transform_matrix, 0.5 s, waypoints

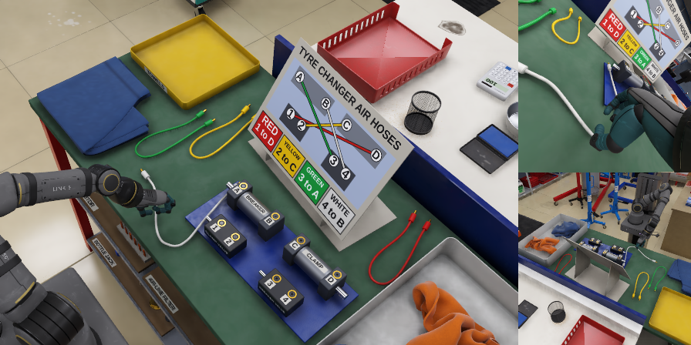R 410 181 37, 0 0 -100, 90 -43 0, 12, tips 14 22 91, 15 56 91, 5 36 63. Base. Camera 36 -594 1315, 41 45 -80, 77 -63 4
matrix: 0.433 0.901 -0.001 0.410 0.901 -0.433 0.001 0.181 0.001 -0.002 -1.000 0.037; gripper: 0.012; thumb: 0.014 0.022 0.091; index: 0.015 0.056 0.091; middle: 0.005 0.036 0.063
base: 0.000 0.000 0.000

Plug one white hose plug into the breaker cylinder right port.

matrix: 0.539 0.842 0.000 0.406 0.842 -0.539 0.001 0.192 0.001 -0.001 -1.000 0.017; gripper: 0.010; thumb: 0.014 0.023 0.091; index: 0.015 0.056 0.092; middle: 0.005 0.036 0.062
